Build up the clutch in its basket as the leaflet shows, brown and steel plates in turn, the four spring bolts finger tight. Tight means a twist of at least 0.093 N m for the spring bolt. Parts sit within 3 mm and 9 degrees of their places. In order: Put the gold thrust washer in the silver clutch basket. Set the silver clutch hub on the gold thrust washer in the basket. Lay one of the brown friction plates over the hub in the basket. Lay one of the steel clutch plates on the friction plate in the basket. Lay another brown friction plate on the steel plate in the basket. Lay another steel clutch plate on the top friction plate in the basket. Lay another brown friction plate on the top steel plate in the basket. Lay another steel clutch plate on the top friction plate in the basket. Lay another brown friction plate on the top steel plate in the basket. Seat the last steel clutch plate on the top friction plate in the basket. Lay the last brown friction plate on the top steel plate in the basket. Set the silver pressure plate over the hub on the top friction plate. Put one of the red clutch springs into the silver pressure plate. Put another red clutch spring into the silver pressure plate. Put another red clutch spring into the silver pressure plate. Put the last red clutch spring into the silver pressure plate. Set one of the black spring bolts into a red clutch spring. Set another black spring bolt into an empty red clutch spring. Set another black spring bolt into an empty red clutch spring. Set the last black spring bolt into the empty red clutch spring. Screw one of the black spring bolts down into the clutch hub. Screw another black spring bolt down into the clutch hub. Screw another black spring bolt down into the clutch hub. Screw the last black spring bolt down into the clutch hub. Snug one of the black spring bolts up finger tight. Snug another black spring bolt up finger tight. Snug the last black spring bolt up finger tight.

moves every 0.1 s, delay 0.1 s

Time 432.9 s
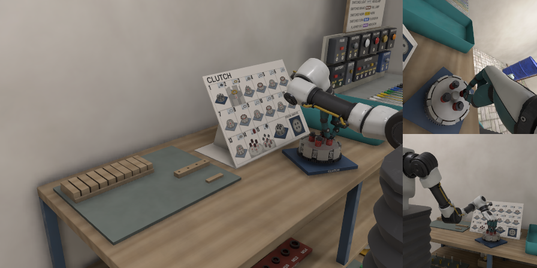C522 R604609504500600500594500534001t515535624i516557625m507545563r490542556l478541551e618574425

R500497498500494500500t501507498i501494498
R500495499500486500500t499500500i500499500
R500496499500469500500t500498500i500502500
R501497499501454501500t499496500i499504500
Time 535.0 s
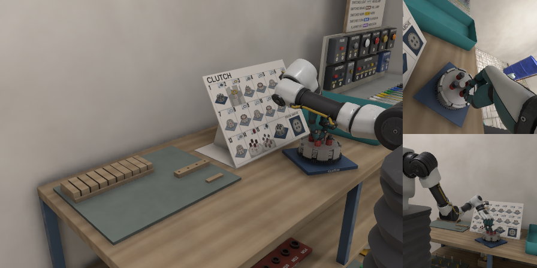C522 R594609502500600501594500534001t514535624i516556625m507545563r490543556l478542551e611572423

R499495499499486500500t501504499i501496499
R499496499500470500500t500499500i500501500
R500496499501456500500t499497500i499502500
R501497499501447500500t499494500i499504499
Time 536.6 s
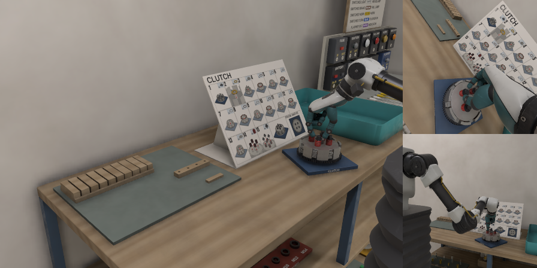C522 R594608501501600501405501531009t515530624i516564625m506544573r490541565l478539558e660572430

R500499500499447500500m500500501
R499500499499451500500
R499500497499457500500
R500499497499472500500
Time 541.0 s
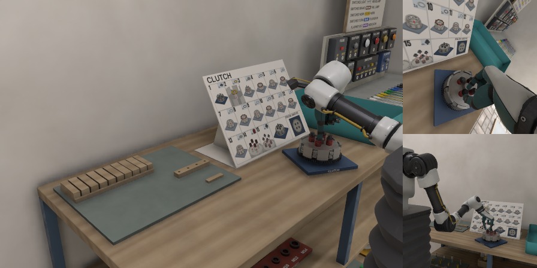C522 R595608502500600500526500597008t514530624i516561625m506545564r490542557l478541551e629583412

R499499499500445501500m500498507r500499504
R499499499500445501500r500500503l500500502
R499498499499444501500m500500505r500500502l500501503
R499498499499445501500r500500502
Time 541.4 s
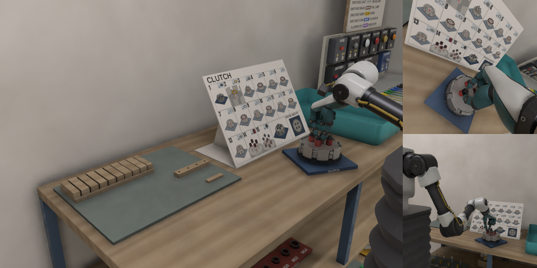C522 R594608502501600501452500588009t514530624i515564625m507543571r490540562l478539556e650581417

R499498499499446501500r500500502l501500502
R499498499499446501500r500500502l501500501
R499498499499447501500r500500502
R499499499499447501500l500499501
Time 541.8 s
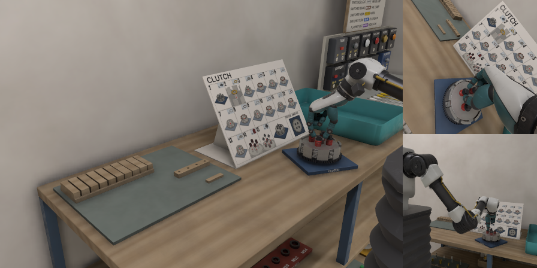C522 R594608501501600501405501530009t514530624i515564625m507544574r490540565l479540558e660572430

R499499499499447500500
R499499498499450500500
R499499498499456500500
R499499497499472500500
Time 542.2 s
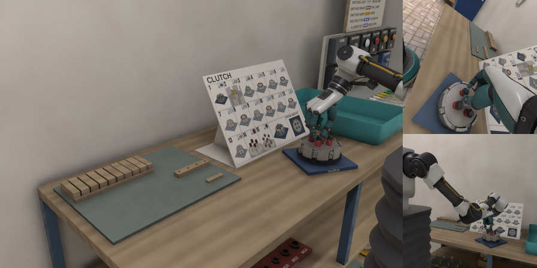C522 R594609502500600501408501460009t514530624i515564625m507544574r490540566l479539559e647564442

hold
hold
R501498499500500500500
R501498499
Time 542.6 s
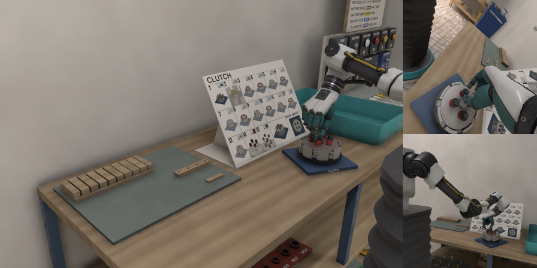C522 R594609501500600500421500438009t514530624i515564625m507544574r490540566l479539559e639561445

hold
hold
R499498498500501500500t501504500i501495500
R500498498500502500500
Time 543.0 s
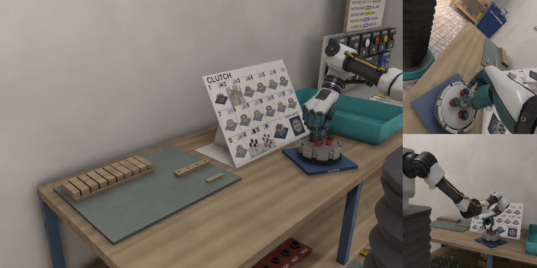C522 R594609501500600500421500438009t514530624i515564625m507544574r490540566l479539559e639561445

Rt500504500i500495500
R501498498500502500500t500504500i500495500
R500499498500512500500t500504500i501495500
R500499499500524500500t501503499i501497499
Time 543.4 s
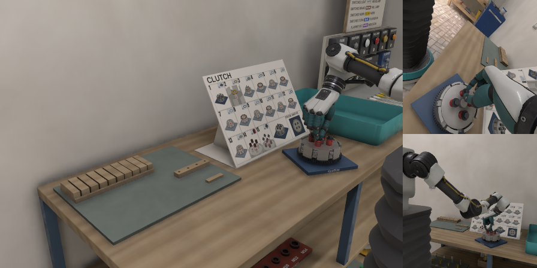C522 R594609501500600500420500440003t515534624i516559626m507544574r490540566l479539559e639561445

R501499499500539500500t501508497i501492497m500500498r500500498l500501498
R501499499500549500500t502513495i502487494m500500497r500500497l501500497
R501498499500552500500m500500497r500500497l501501497
R500498499501553500500t502513496i502486495m500500497r500500497l501501497
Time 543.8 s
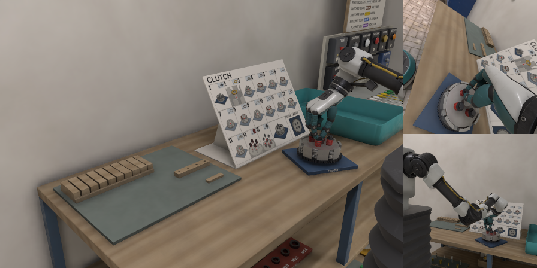C522 R594609501500600500401500484000t514535624i516558625m507544572r490540564l479539558e653567438

R500498498501553500500m500500497r500500497
R500498498501554501500m500500497r500500497l500500498
R500498499501554501500t503513496m500500497r500500497l500500498
R500498499501554500500
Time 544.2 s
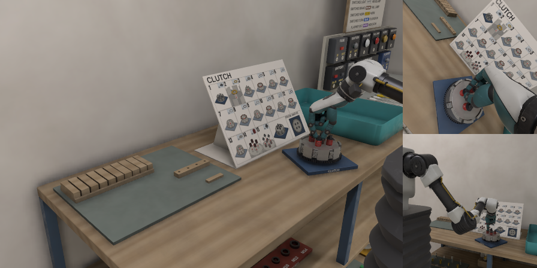C522 R594609501500600499416500554000t514536624i516558625m507544568r490540560l479540555e660575426

R500498499500556499500m500500497r500501498l500501498
R500498499500557499500
R500499499500558499500m500500497r499501498l500501498
R500499498500558499500
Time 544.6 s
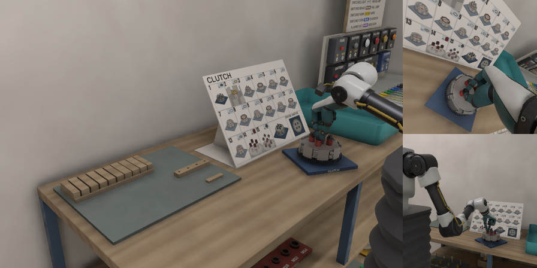C522 R594609502499600500477500597000t515536624i516557625m507544565r491541558l479541552e644583414

R500499498500559499500
R500499499500558499500m500501499r500502499
R500498499499559499500
R500498498499558499500
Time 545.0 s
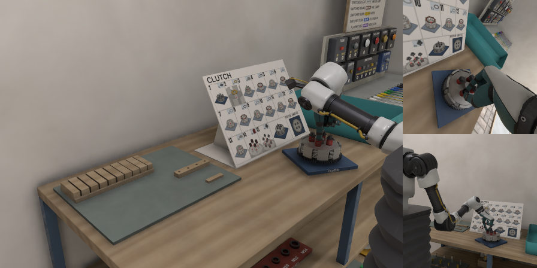C522 R594609502498600500555501584001t515535624i516557625m507545563r490541556l478541551e623581414

R500498498500548498500
R500498498500526498500
hold
R501498499499501500500
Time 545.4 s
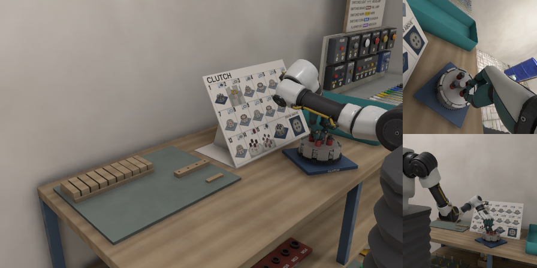C522 R594609502500600501594500535001t514535624i516557625m507545563r490543556l478541551e611572423

hold
R500498499
Rt503511496i502490496
R500497499500495500500t501504499i501496499
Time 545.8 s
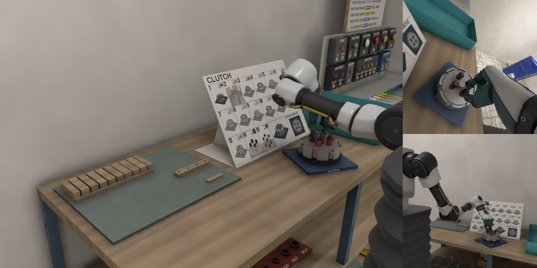C522 R595609502500600500594500534001t515535624i516556625m507545563r490543556l478541551e611571424

R500496499500487500500t500499500i500501500
R500496499500471500500t500497500i499503500
R500497499501456500500t500496500i499505500
R501498498501447500500t500495500i499506500m500500503r500498503l501498502
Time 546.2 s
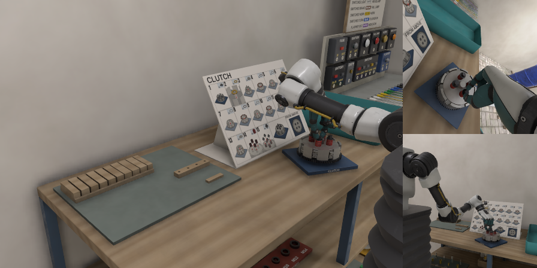C522 R594608502500600500586500552004t515533624i516558625m507545563r490543556l478541551e614574421

R500498498500446500500t500497500m500498507r500498506l500498505
R500498499500446500500t501499500m500497506r500498506l500499504
R499499500500445501500t500501500m499499506r500500503l500499503
R499498500501445501500m499501504r500500502l500500502
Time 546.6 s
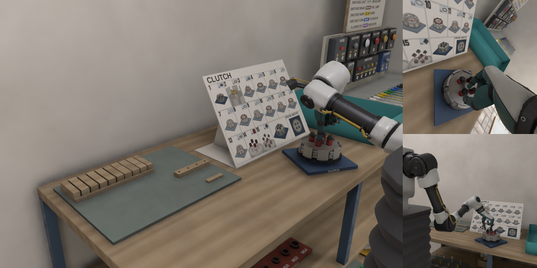C522 R595608502500600500528500596010t515529624i515564625m507543568r490540561l478539555e629582413

R499498499501444501500m499501504r500500502
R499498498500444500500m500500502r500500502l501500502
R498498498499445500500m500500502r500500502
R498498499499445501500r500500502l500500502
